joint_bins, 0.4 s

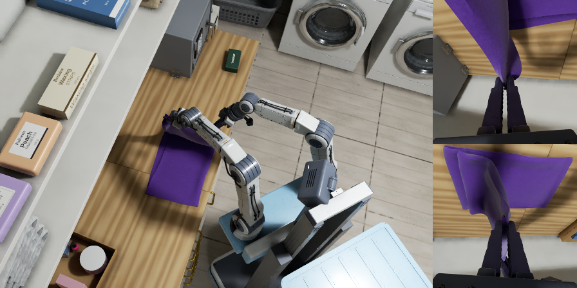R joints -34 12 87 16 54 -17, 670 148 1114, 26 45 -86, -73 67 13, 8. L joints 12 9 93 1 42 27, 789 291 1113, 57 11 -81, -55 79 -28, 5. Torso joints 619. Camera -146 737 2822, 38 -29 -88, -48 -87 8

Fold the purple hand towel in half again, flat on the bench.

91 139 151 120 98 157 12 170 130 158 163 126 76 0 128
